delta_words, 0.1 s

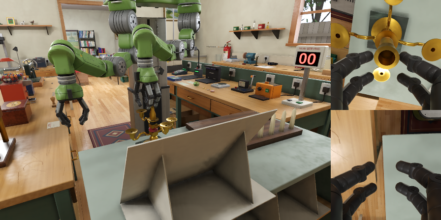R -357 292 721, 0 100 0, 89 0 45, 29, tips 18 -23 147, 18 22 147, -18 22 147, -18 -22 147. L -78 246 777, 0 100 1, 66 1 -75, 36, tips 18 26 147, 18 -26 146, -18 -26 146, -18 26 146. Base. Camera 1321, -1 33 94, 100 2 0

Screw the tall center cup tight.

R right 0 open 1t500500499i500500500m500500500r500500500 L right 9 up 1 near 6 ccw 29 open 1i500500500m500500500r500500500 B500500500
